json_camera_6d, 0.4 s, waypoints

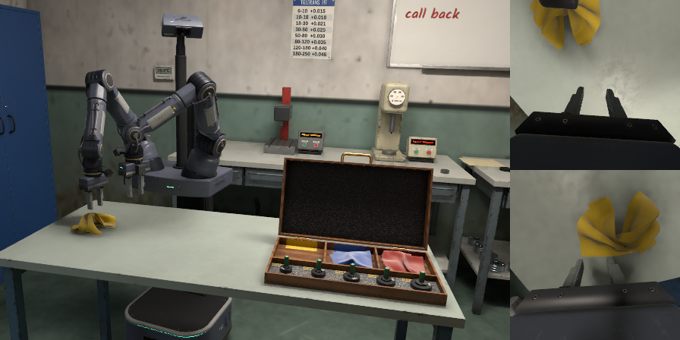R -640 139 1696, -3 97 24, -41 21 -89, 43. L -452 84 1598, -3 97 25, 59 -18 79, 41. Base. Camera 636, 3 -97 -24
{"right": {"position": [-0.640, 0.139, 1.696], "rotation": [0.914, 0.127, -0.386, -0.405, 0.211, -0.890], "gripper": 0.043}, "left": {"position": [-0.452, 0.084, 1.598], "rotation": [-0.808, -0.172, 0.564, 0.588, -0.179, 0.789], "gripper": 0.041}, "base": [0.000, 0.000, 0.000]}

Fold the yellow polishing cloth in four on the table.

{"right": {"position": [-0.643, 0.156, 1.702], "rotation": [0.892, 0.138, -0.431, -0.452, 0.204, -0.868], "gripper": 0.046}, "left": {"position": [-0.452, 0.084, 1.598], "rotation": [-0.808, -0.172, 0.563, 0.588, -0.179, 0.789], "gripper": 0.041}, "base": [0.000, 0.000, 0.000]}
